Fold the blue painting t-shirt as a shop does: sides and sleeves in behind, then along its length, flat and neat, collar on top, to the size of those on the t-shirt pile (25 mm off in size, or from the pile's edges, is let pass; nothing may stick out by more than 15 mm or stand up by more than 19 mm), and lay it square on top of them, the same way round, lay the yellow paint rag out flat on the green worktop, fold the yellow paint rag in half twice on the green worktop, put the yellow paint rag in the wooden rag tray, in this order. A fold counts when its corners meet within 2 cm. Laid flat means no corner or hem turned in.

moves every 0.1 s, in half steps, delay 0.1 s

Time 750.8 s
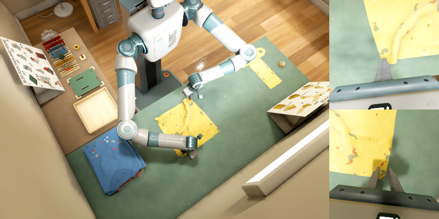C569 R538858311500600500554500416032e455774326 L547856405500600500416501446000e622777443

R498520504 L487534507
R498516504 L494526503
R500514503 L500520503
R500512503 L501516501
R500508503
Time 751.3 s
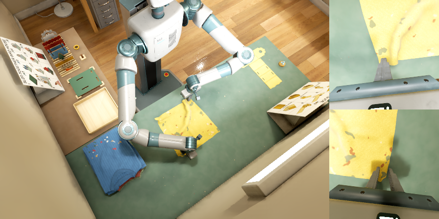C569 R537862311500600500554500416032e455776327 L546863405500600500416501446000e620782443

R500504503499500501495
R500500503 L505502506
R498500504500500500496 L512502508
L518502511
R497500506500500500495 L518502511
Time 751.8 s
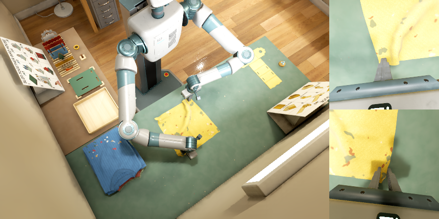C569 R537863312500600500554500416019e456777327 L548863406500600500416500446000e621782444

L517502512
R497500506500500500495 L518502511
R497500506 L519502512
R497500506500500500495 L518502513
R498500507 L518502513
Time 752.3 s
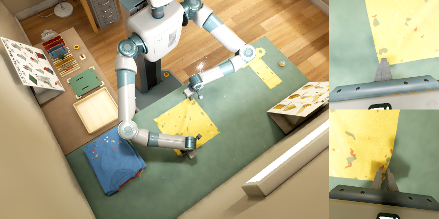C569 R537863312500600500554500416009e455777327 L551863407500600500416500446000e624781447

R498500507500500500497 L518502513
L519500512
R497500506500500500495 L518498511
R496502507 L514490509
L510480507
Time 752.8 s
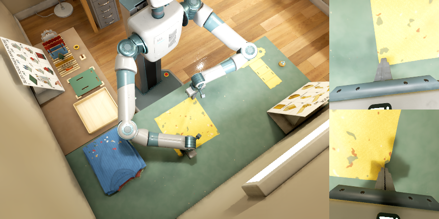C569 R537863313500600499554499416002e454777327 L554862409500600500416500446000e627780450

L505472506
L504472507
L503480506
hold
hold
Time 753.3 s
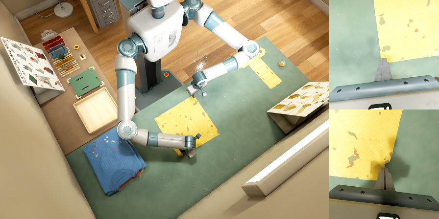C569 R537863313501600499554499416002e454777327 L555858410500600500416500446000e628777451

hold
R496494507 L510474496500500500514
R494488508 L520448489499500501508
R495480510 L529424481
R497474508 L533418480500500500503
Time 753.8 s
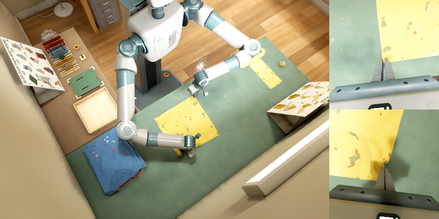C569 R536861314500600500554500416002e453776327 L558851408500600500416500446006e630772452

R498470510 L535420479
R498470510 L536424480500500500505
R498470513 L538434470500500500500
R498470513 L541446462500500500505
R497470514 L543454452
